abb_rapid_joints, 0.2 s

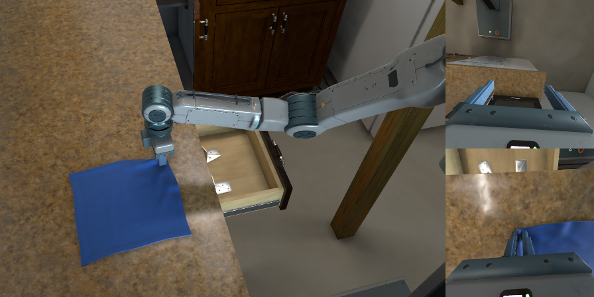R joints 31 26 67 23 -101 -13, 631 -493 189, 0 0 -100, -5 100 0, 10. L joints -18 144 122 131 -48 25, 450 379 524, 0 0 -100, 0 100 0, 110. Torso joints 894. Camera 722 227 1143, -21 -59 -78, -96 27 6
T_ROB_R: MoveAbsJ [31.4,26.4,67.4,22.7,-100.6,-12.8], vmax, fine, tool0;
T_ROB_R: g_MoveTo 9.8;
T_ROB_L: MoveAbsJ [-17.7,144.1,122.1,131.3,-48.1,24.8], vmax, fine, tool0;
T_ROB_L: g_MoveTo 110.0;
Set_torso [893.5];

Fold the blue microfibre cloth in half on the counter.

T_ROB_R: MoveAbsJ [31.0,25.8,67.9,22.2,-100.7,-12.4], vmax, fine, tool0;
T_ROB_R: g_MoveTo 5.1;
T_ROB_L: MoveAbsJ [-17.8,144.3,122.1,131.6,-48.0,24.6], vmax, fine, tool0;
